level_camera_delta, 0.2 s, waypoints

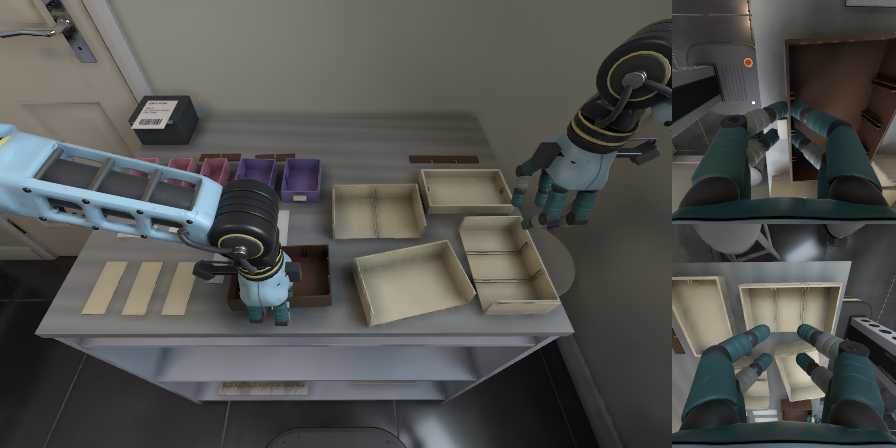R 303 375 310, 0 100 0, 0 0 -100, 27, tips 18 -22 131, 19 22 131, -19 22 131, -19 -22 131. L -98 490 209, -1 100 0, 0 0 100, 0, tips 18 10 130, 19 -2 129, -19 -12 131, -19 13 131. Base. Head 0 53. Camera 534, 0 80 60, 100 0 0

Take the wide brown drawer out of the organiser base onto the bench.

R500500500500500500499t500500500i500501500m500500500r500500500 L501505500500500500500t500486493i500519488m500531481r500472484 B500500500
